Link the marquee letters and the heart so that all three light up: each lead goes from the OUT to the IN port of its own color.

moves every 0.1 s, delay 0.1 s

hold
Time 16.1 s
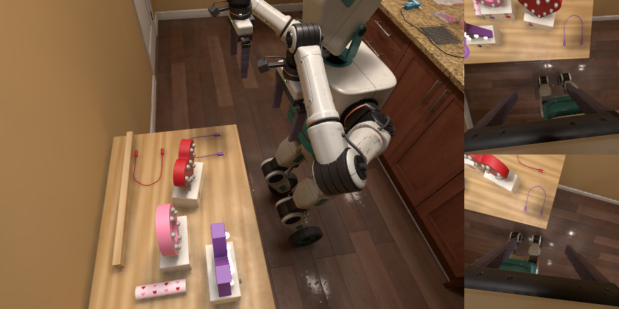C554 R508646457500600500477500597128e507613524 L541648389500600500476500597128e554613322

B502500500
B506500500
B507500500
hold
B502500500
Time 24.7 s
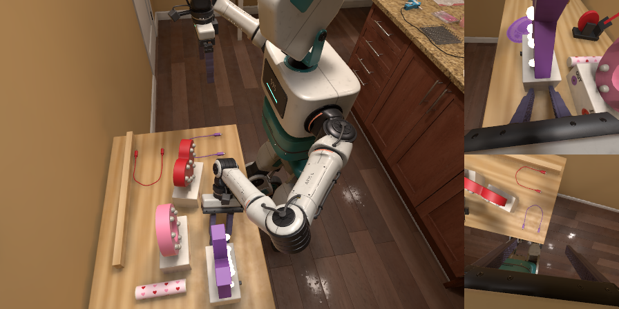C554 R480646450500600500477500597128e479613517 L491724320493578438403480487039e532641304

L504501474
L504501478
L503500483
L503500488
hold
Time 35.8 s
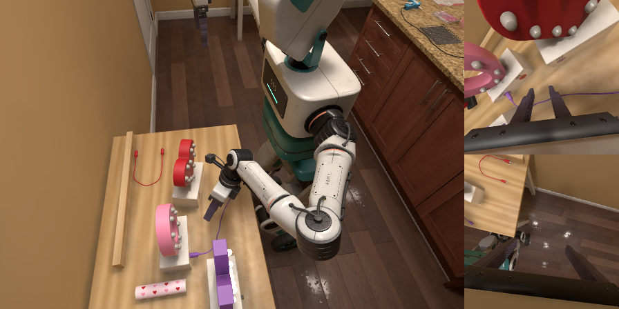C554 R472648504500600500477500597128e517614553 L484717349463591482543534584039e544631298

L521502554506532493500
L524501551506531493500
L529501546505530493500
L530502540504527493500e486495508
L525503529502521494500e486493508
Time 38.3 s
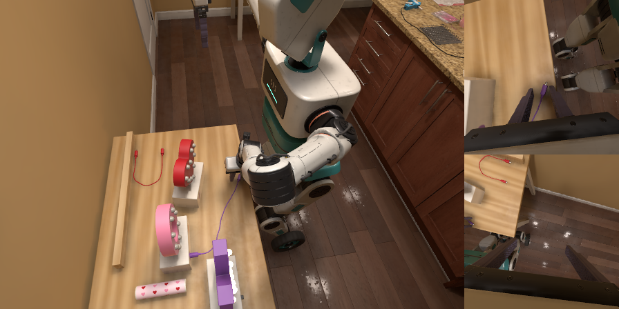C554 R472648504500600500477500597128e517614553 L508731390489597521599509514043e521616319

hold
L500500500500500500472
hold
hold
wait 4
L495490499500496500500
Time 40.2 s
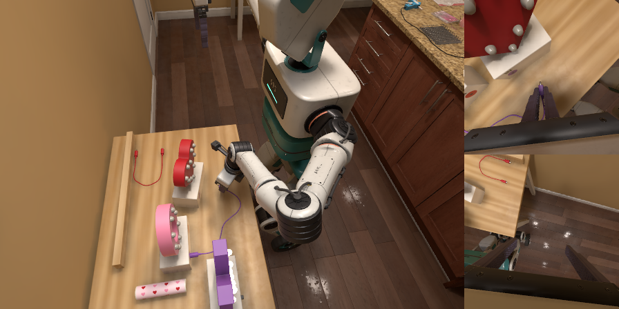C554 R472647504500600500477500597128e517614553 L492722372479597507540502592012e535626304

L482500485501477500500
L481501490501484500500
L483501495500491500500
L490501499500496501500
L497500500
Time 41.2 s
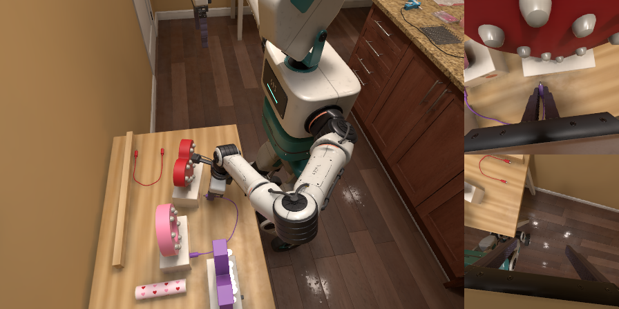C554 R472648504500600500477500597128e517614553 L482722366477597501508501600012e533627305

L491501502
L492501501
L492501501
L490501501
L489502501
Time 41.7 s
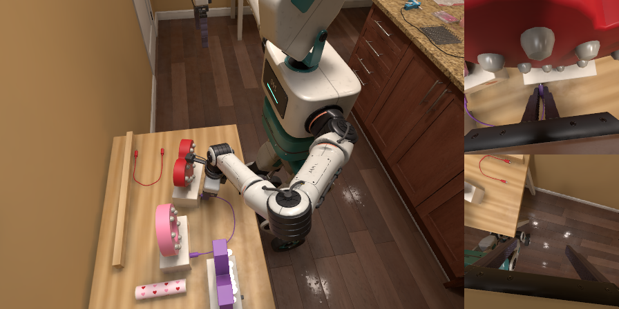C554 R472647504500600500477500597128e517614553 L478723367478597501508501600012e529627307

L490502501
hold
hold
L497500501
L499499501500500501523e501496500
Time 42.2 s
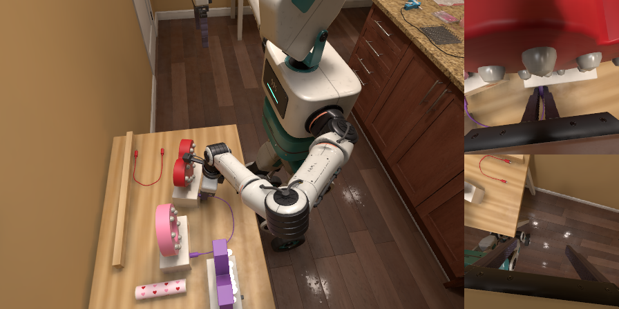C554 R472647504500600500477500597128e517614553 L476723367478598501508501600012e529628308

L500499501
hold
L499499501501500501500
hold
hold
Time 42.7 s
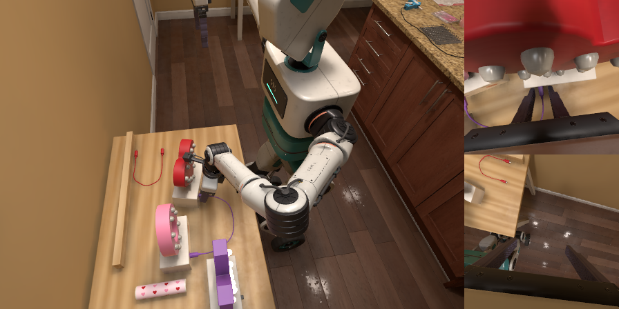C554 R472648504500600500477500597128e517614553 L476722367477597501508501600035e529627308

L501498500500499500500
L506489500500494500500
L511476500500488500500
L514464503499480500500
L515456506499473500500e501472509
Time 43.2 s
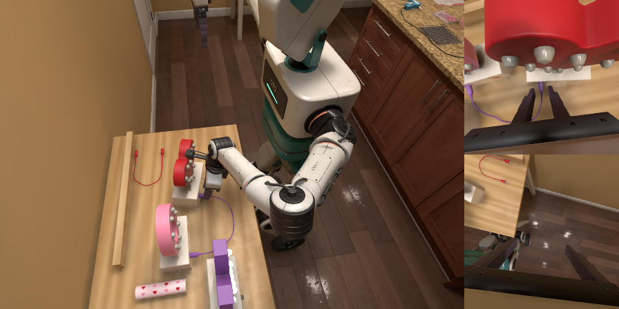C554 R472647504500600500477500597128e517614553 L480713367477597497490501600035e531622308

L513453508499468499500e498468514
L511452510499465499500e495467520
L508453512499464499500e493467525
L505455514499463499500e492468528
L501459516500462499500e491472530
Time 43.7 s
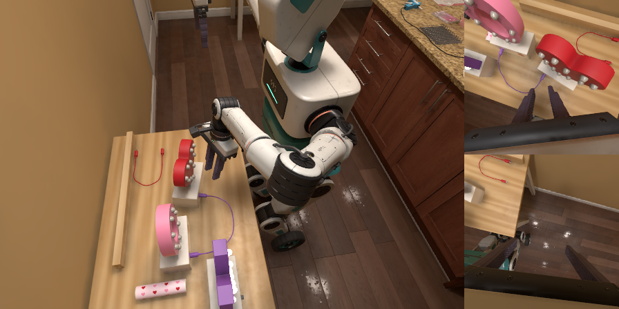C554 R472648504500600500477500597128e517614553 L485689372483597484437502578035e530608316

L496462517500463500500e490475532
L491467518499463500500e488479535
L487471520499463499500e486484537
L481477521500463499500e484490538
L477483520500463500500e483495537
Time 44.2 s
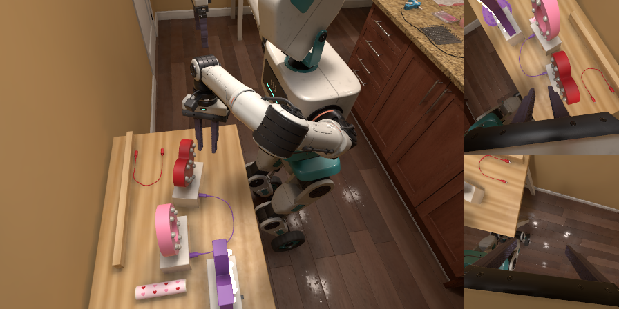C554 R472648504500600500477500597128e517614553 L480669384501597476401504510035e522594338

L475490520500463500500e482500537
L474495521500463500500
L472499521500463500500
L470502520500463500500
L470506520500464500500
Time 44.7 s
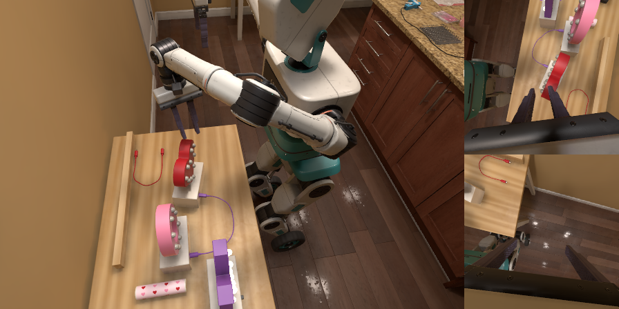C554 R472648504500600500477500597128e517614553 L467667394517597482414505448035e513597355

L472510520500464500500
L474513520500463501500
L476516519500463501500
L477519518501463501500
L478522516501463500500
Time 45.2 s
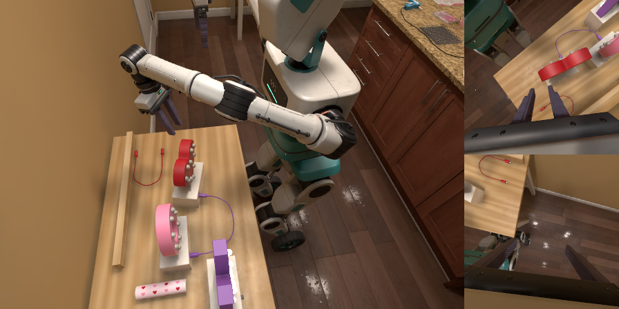C554 R472648504500600500477500597128e517614553 L453673405526597497468506405035e503610372

L480525515501463500500
L482527515500463501500
L482527514500463501500
L483527513501463501500
L483528513501463501500
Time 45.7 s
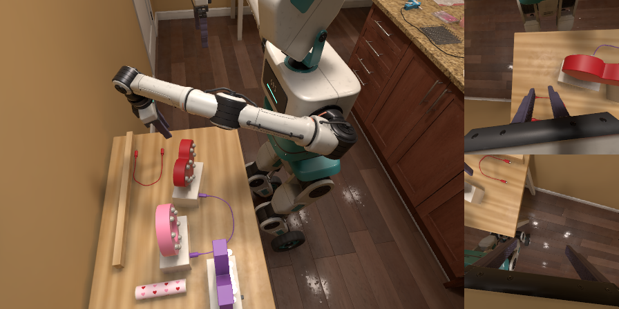C554 R472648504500600500477500597128e517614553 L442689413520596517544507410035e498624375

L483530513501463501500
L484532513501463500500e497510487
L484532512501462501500e497508487
L485532512500463501500e499506491
L487532510500464501500e499507491
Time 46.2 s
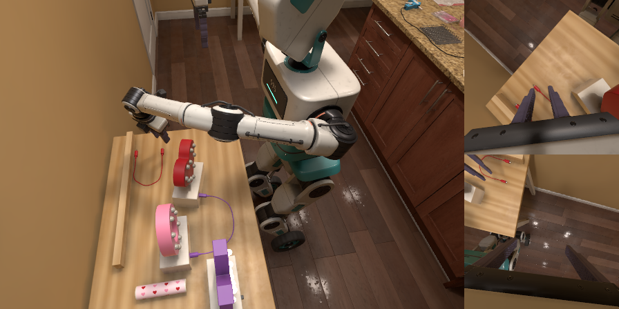C554 R472648504500600500477500597128e517614553 L434705420505596527589508454035e497628370

L489530508500468501500e499507494
L491527506501472501500e498509495
L493522504501478501500e498510496
L496518501500485500500
L497510500500492500500
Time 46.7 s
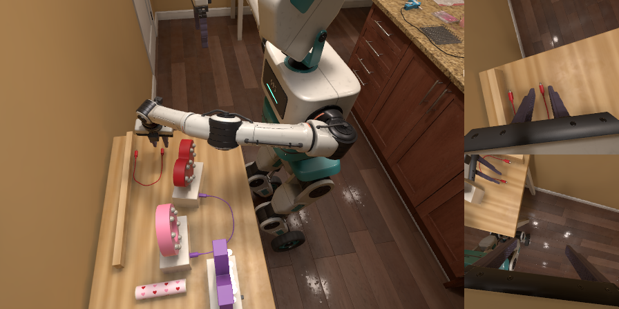C554 R472648504500600500477500597128e517614553 L429720423490596525599509506035e496634367

hold
hold
hold
L500509500
L499519500500501500500
L499521500
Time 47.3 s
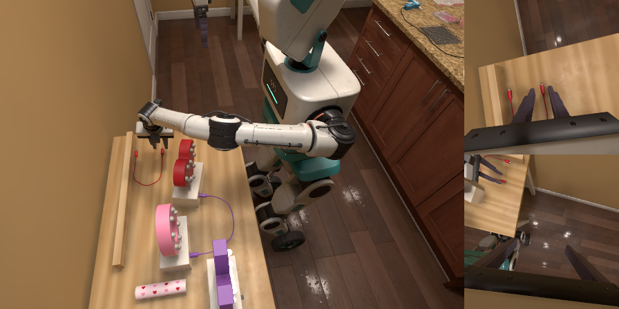C554 R472648504500600500477500597128e517614553 L429724423489596525599509508035e496637368

L499517500
L500512500e499512499
L501508500e500508497
Le500503498
L500501500
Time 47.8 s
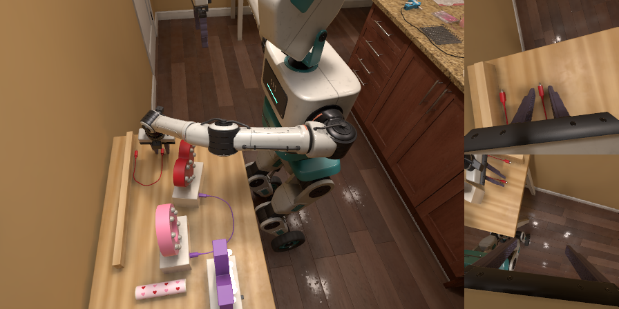C554 R472647504500600500477500597128e517614553 L428731423489596525599509508035e496642368

hold
L500500500500500500465
hold
hold
hold
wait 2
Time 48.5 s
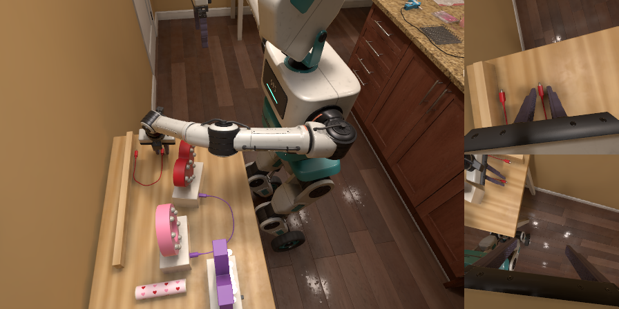C554 R472648504500600500477500597128e517614553 L428731423489596525599509508018e496642368

hold
hold
L503488503500504500500
L509477507500508500500
L519472512500513500500
L529473517500517500500
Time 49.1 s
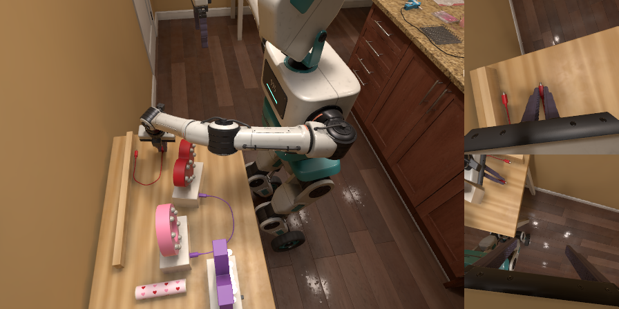C554 R472648504500600500477500597128e517614553 L431724425491596526600509500012e496636366

L540479519500520500500
L549486519500522499500
L555490515500524499500
L556491508500525499500
L555492501500528498500
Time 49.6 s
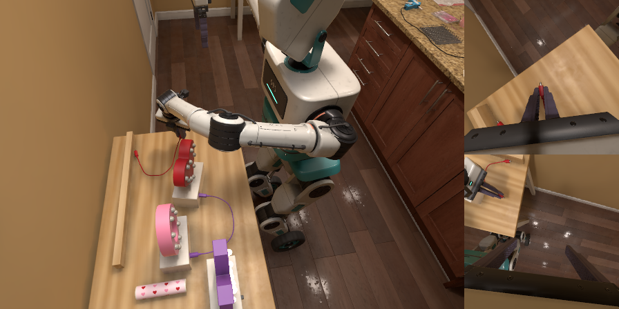C554 R472648504500600500477500597128e517614553 L456715434501596527591510460012e499625359

L554492494499531497500
L550491486499534498500
L546491478499536498500
L541491473499537498500
L536492470498537499500
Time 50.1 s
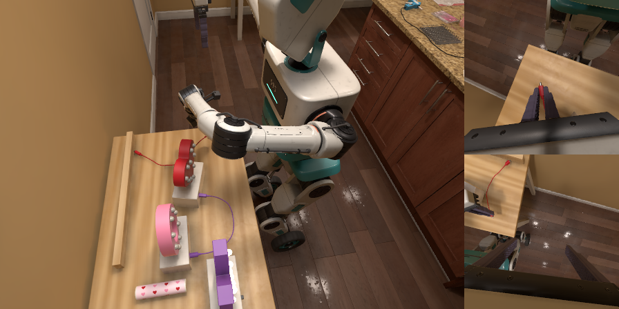C554 R472648504500600500477500597128e517614553 L481711429517596521557508418012e501622351

L530492466498537499500
L525492463498537499500
L521494460498537500500
L518495458499537501500
L514496456499537502500
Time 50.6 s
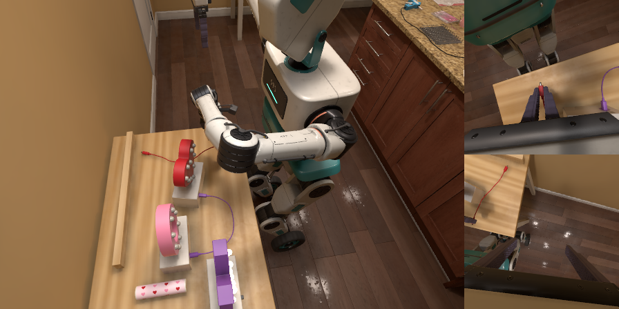C554 R472648504500600500477500597128e517614553 L497706410525597503490505401012e505620341

L511497453499536503500e516494474
L509498450499536504500
L508499448499536504500
L507500447500535504500
L506501447501534504500
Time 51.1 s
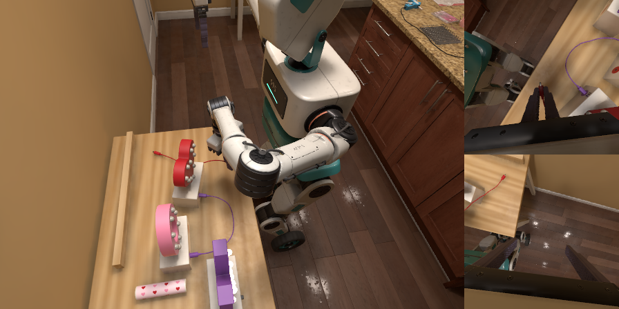C554 R472648504500600500477500597128e517614553 L503705384514598487429501430012e516619324

L506504448501533503500e545508458
L506506449501533502500e552512459
L506508449501535502500e559518462
L508510449500536502500e565521467
L509511451499536501500
